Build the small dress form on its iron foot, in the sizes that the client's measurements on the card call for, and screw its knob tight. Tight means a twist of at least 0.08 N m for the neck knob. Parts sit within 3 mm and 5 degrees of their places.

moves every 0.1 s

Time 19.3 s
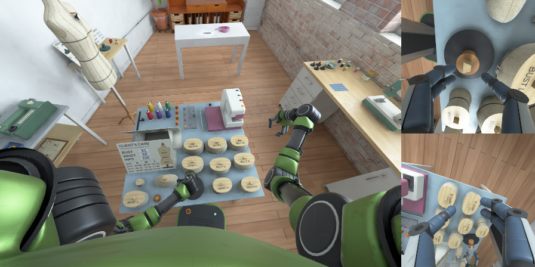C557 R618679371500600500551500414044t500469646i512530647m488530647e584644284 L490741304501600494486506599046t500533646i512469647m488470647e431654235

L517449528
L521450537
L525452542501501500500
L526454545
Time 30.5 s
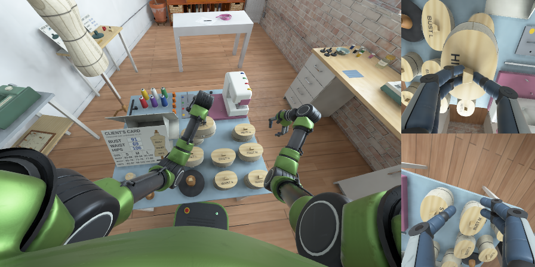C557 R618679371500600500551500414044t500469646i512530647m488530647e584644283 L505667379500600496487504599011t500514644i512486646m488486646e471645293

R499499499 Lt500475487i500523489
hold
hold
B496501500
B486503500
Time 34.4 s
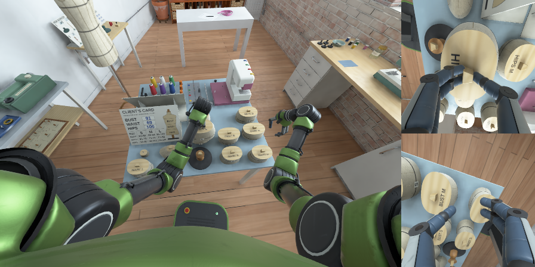C557 R618680371500600500551500414044t500469646i512530647m488530647e584644283 L504675377501600496487504599012t500514644i512486646m488486646e469647289

L496489459
L495494444
L496500437
L497508438
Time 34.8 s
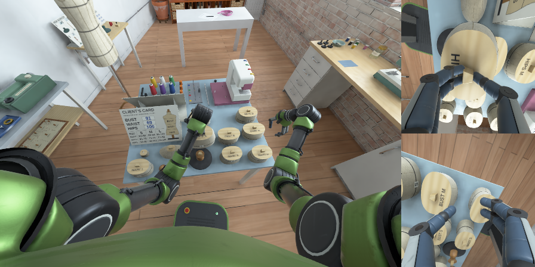C557 R618679371500600500551500414044t500469646i512530647m488530647e584645283 L503673361501600496487504599011t500514644i512486646m488486646e465652278

L498515445
L498517459
L498515473
L498508486
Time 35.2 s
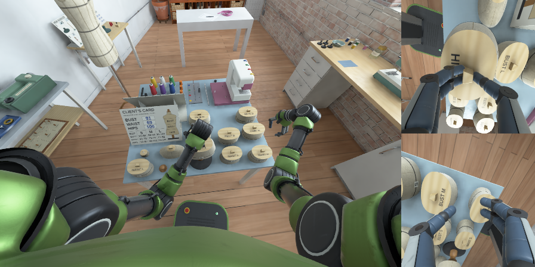C557 R618679371500600500551500414044t500469646i512530647m488530647e584644283 L503678347501600496487504599012t500514644i512486646m488486646e460656266

hold
L500500497
hold
hold
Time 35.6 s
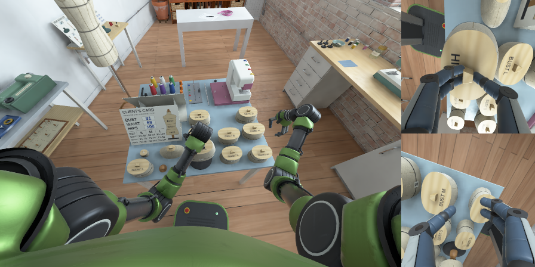C557 R618679371500600500551500414044t500469646i512530647m488530647e584644283 L503679345501600496487504599012t500514644i512486646m488486646e459656264

hold
hold
L498503499
L498507499
L498510499
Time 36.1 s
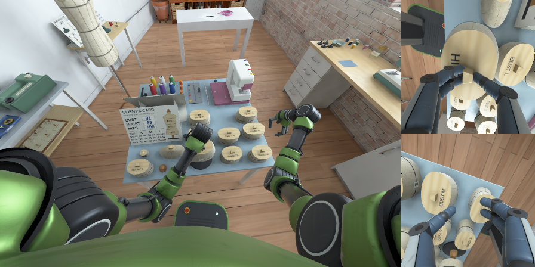C557 R618680371500600500551500414044t500469646i512530647m488530647e584644283 L503681345501600496487504599012t500514644i512486646m488486646e459656264

L499511499
L499511499
L499511499
L498509498
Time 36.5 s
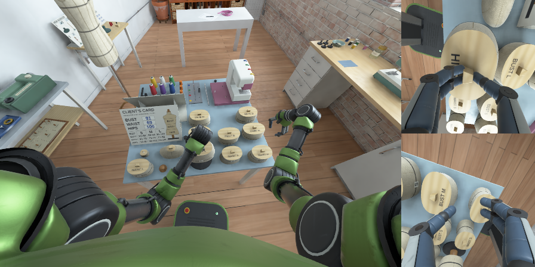C557 R618679371500600500551500414044t500469646i512530647m488530647e584644283 L503685345500600496487504599012t500514644i512486646m488486646e458656263

L498508498
L498507498
L499506499
L499503499
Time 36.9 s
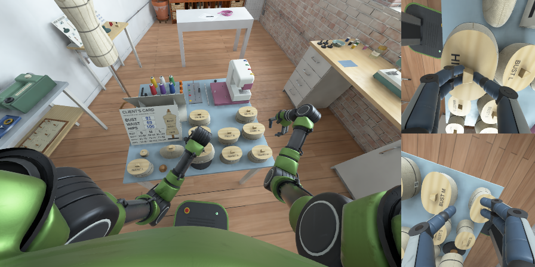C557 R618679371500600500551500414044t500469646i512530647m488530647e584644283 L502688345501600496487504599011t500514644i512486646m488486646e457656262

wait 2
L499500499t500488495i500513495m500512495
Lt500499500i500501500m500501500
Lt500501500i500499500m500499500
Lt500502500i500497500m500497500
Lt500503500i500497500m500497500
Lt500508500i500491500m500491500
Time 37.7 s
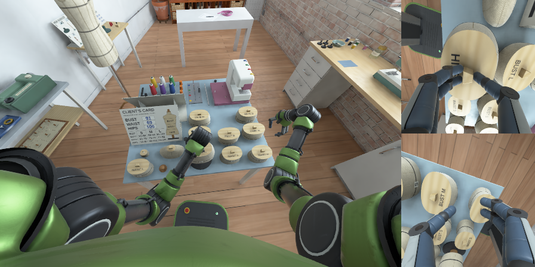C557 R618680371500600500551500414044t500469646i512530647m488530647e584644283 L502688345501600496487504599017t500517644i512483647m488483647e457657262

Lt500511501
Lt500512501i500494500m500494500
Lt500510501
Lt500508501
